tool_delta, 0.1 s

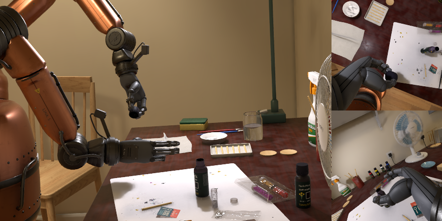R -31 356 1258, 67 21 72, 74 -3 -68, 55, tips 13 5 104, 20 73 105, 5 73 105, -8 34 56. L -111 314 1488, -12 55 -83, -39 -79 -47, 20, tips 13 -23 104, 19 -55 105, 5 -56 105, -9 -36 47. Camera 503, -2 21 98, 100 8 0

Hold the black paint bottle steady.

R475522506491495505501t500500500i500500500m500501500r500500500 L502501509518493502485t501486496i499506499m500506498r500500500
